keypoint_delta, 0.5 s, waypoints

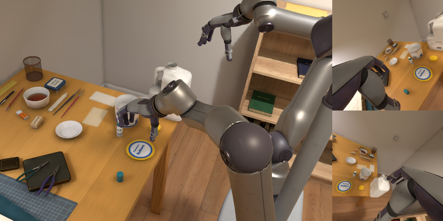R 219 591 1072, 0 100 0, -64 0 76, 106, tips 16 -12 136, 28 115 137, 5 116 138, -18 116 134. L -16 760 834, -7 100 4, 76 8 -64, 84, tips 17 -1 137, 27 -101 138, 6 -102 138, -16 -103 134. Camera 1054, 5 63 77, 100 -8 0

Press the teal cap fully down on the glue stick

R500500500 L465619511471501532501495480t500485500i499515500m500516500r502517500
